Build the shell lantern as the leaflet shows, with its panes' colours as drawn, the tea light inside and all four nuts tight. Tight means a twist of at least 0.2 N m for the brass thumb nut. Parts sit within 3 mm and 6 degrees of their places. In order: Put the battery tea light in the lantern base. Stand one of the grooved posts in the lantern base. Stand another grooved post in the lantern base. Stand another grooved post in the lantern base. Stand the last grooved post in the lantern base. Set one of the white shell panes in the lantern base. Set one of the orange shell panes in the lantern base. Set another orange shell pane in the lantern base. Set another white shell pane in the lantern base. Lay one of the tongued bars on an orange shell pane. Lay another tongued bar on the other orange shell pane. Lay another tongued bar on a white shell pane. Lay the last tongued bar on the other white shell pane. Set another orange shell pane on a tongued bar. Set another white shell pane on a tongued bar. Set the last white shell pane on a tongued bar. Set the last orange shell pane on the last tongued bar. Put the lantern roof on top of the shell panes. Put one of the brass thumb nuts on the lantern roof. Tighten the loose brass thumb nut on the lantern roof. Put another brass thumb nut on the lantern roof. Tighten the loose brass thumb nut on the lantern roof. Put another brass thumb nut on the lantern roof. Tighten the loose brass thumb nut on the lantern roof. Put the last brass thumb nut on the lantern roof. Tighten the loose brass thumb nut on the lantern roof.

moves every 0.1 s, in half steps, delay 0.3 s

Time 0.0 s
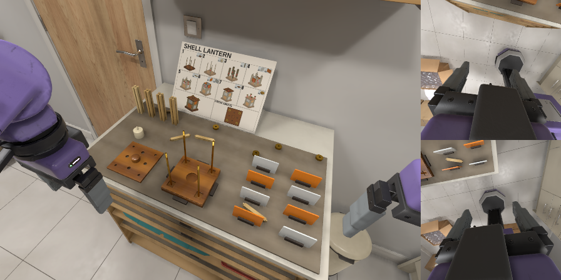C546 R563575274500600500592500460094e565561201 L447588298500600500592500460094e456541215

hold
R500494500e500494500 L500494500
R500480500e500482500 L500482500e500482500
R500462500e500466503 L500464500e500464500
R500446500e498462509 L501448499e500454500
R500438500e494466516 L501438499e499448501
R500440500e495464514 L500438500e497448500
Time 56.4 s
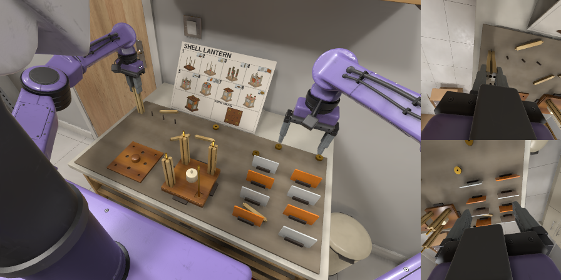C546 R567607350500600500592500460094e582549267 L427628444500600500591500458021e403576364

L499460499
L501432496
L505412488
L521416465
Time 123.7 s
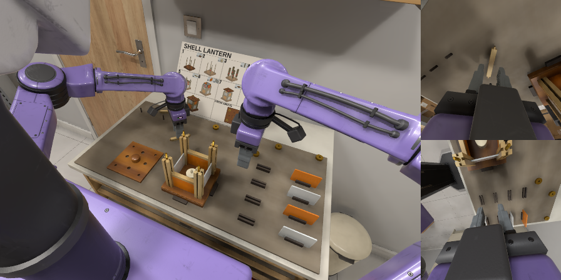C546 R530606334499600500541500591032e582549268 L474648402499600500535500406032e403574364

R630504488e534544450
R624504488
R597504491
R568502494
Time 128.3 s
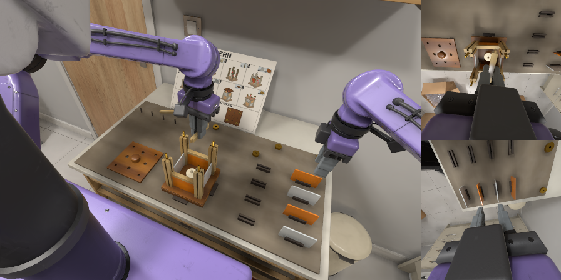C546 R574608330500600500541500591032e595564250 L497605354500600500585500447011e415540344

L502550491
L500540497
L499528499
hold
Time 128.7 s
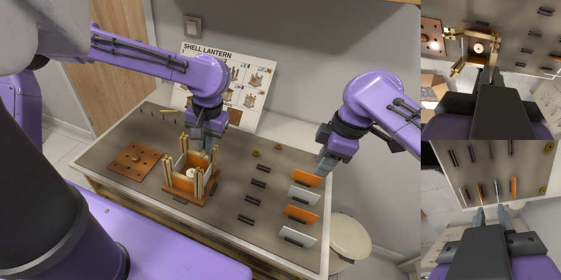C546 R574608330500600500541500591032e595564250 L502611345500600500591500459011e420537341

hold
hold
L497508500500498500500
L496516499
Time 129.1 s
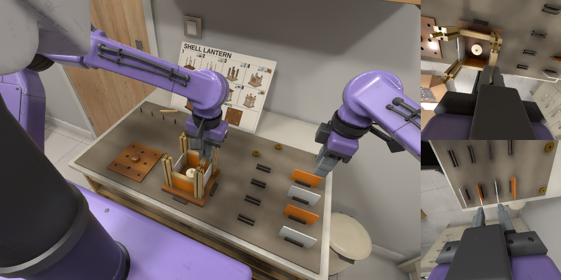C546 R574608330500600500541500591032e595564250 L502617344500600500591500459011e421538342

L497514500
hold
L501500501
hold
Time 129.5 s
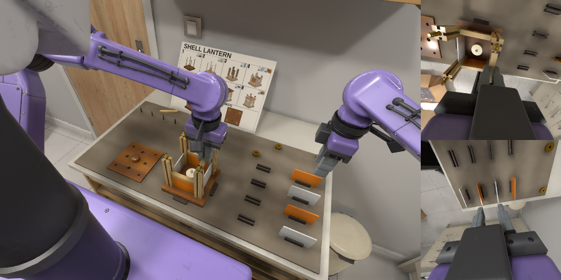C546 R574608330500600500541500591032e595564250 L501618344500600500592500460011e421538342

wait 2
L500514500e502508510
L499530499e505512513
L500550500e512516516
L500560503e515518516
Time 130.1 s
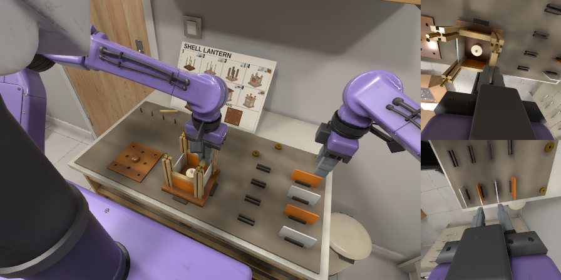C546 R574608330500600500541500591032e595564250 L501619345500600500592500460011e421539343

L500562500
L500554500
L501538499
L500524500
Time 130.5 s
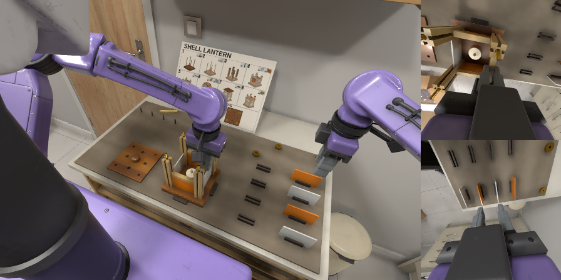C546 R574608330500600500541500591032e595564250 L502628345500600500592500460011e423541345

L500512500
hold
hold
hold
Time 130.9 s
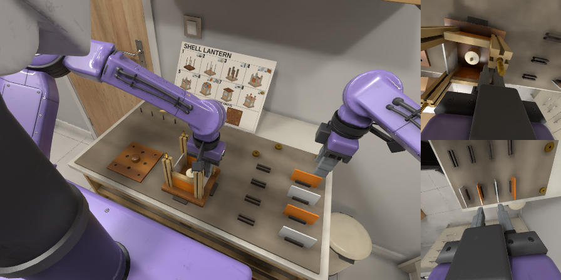C546 R574608330500600500541500591032e595564250 L502635345500600500592500460011e426543347

L499500499500500500521
hold
hold
hold
L500490500
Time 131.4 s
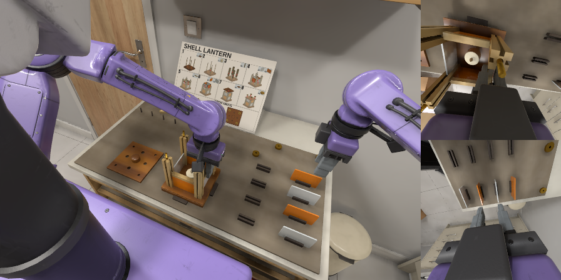C546 R574608330500600500541500591032e595564250 L502635344500600500592500460030e426543347

L500474500
L500446500e483488490
L499416499e475480483
L497396500e472474477
L496388502e473472473
